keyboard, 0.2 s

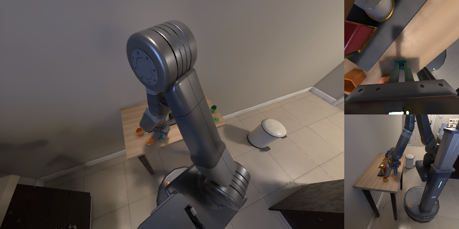R -70 674 343, 0 100 0, 93 0 -37, 12. Base. Head 54 52. Camera 1519, 0 79 61, 100 0 0

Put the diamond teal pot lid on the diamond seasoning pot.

> d5 r25 w7 q3 x12
